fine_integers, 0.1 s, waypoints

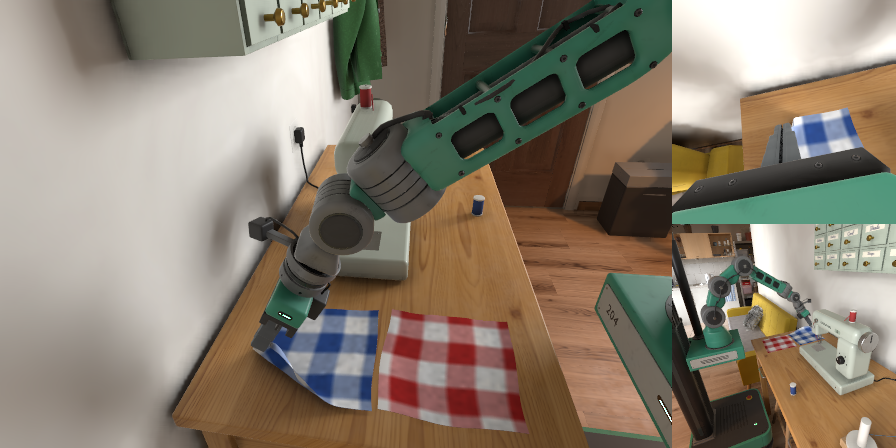R 700 70 66, 52 1 -85, 2 -100 0, 2. Camera 487 441 511, 19 -83 -52, -98 -19 -6
69966,6960,6574,-30177,-231,-8446,169

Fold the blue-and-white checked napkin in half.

69103,4356,8179,-30091,-425,-8513,0
